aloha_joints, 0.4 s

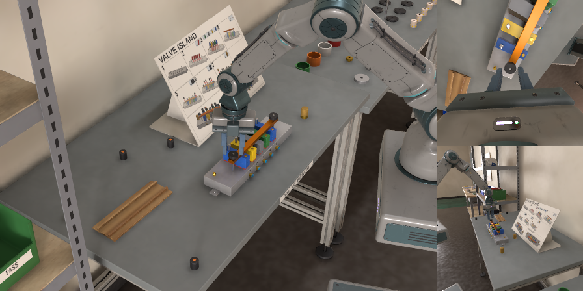R joints -19 42 -27 105 29 39 56, 564 -10 113, 0 0 -100, -99 -16 0, 34. Torso joints 600. Base. Camera 297 1271 1148, 18 -77 -62, -97 -23 0
[-0.333, 0.742, -0.470, 1.839, 0.509, 0.680, 0.978, 0.31, 0.600, 0.000, 0.000, 0.000]

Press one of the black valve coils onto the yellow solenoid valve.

[-0.398, 0.733, -0.351, 1.802, 0.381, 0.671, 0.737, 0.38, 0.600, 0.000, 0.000, 0.000]
